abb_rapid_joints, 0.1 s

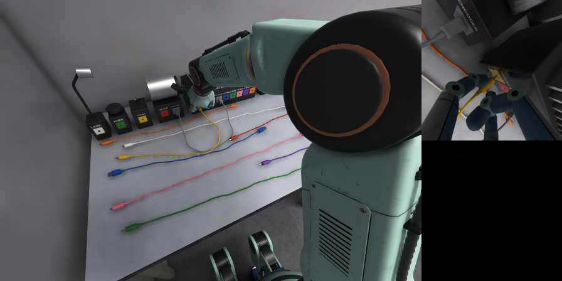R joints -5 9 94 -13 29 71, 627 25 61, 56 -5 -83, 43 -83 34, 22, tips 0 -14 148, -18 -10 95, -20 10 148. Torso joints 45. Base. Camera 90 181 466, 62 -24 -75, -37 -93 0
MoveAbsJ [-4.8,9.3,94.4,-12.9,29.1,71.1], vmax, fine, tool0;
g_MoveTo 22.2;
Set_thumb [0.0,-14.1,147.9];
Set_index [-17.9,-10.2,95.1];
Set_middle [-20.3,10.2,147.8];
Set_torso [45.3];
Set_base [0.0,0.0,0.0];

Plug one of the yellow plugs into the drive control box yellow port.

MoveAbsJ [-4.7,9.2,94.6,-12.9,29.0,71.1], vmax, fine, tool0;
g_MoveTo 21.9;
Set_thumb [0.0,-13.6,147.9];
Set_index [-17.7,-9.9,95.7];
Set_middle [-19.7,10.8,147.0];
